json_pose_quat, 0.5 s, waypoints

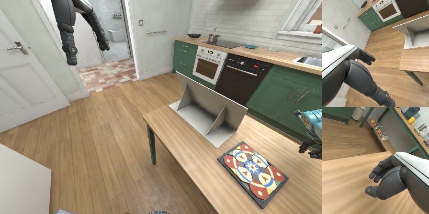R 504 -603 57, 0 0 -100, -26 -96 0, 20, tips 15 30 125, 24 64 126, 7 64 125. L 401 236 469, 0 0 -100, -100 0 0, 96, tips 15 12 123, 21 -106 124, 4 -106 125. Base. Camera 154 16 541, 73 14 -67, 19 -98 0
{"right": {"position": [0.504, -0.603, 0.057], "rotation": [0.001, 0.991, -0.133, 0.000], "gripper": 0.020, "thumb": [0.015, 0.030, 0.125], "index": [0.024, 0.064, 0.126], "middle": [0.007, 0.064, 0.125]}, "left": {"position": [0.401, 0.236, 0.469], "rotation": [0.002, -0.707, 0.707, 0.000], "gripper": 0.096, "thumb": [0.015, 0.012, 0.123], "index": [0.021, -0.106, 0.124], "middle": [0.004, -0.106, 0.125]}, "base": [0.000, 0.000, 0.000]}

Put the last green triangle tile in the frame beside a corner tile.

{"right": {"position": [0.503, -0.602, 0.057], "rotation": [0.002, 0.991, -0.131, -0.001], "thumb": [0.015, 0.029, 0.125], "middle": [0.007, 0.065, 0.125]}, "left": {"position": [0.400, 0.236, 0.469], "rotation": [0.000, -0.707, 0.707, 0.000]}, "base": [-0.024, -0.038, 0.000]}
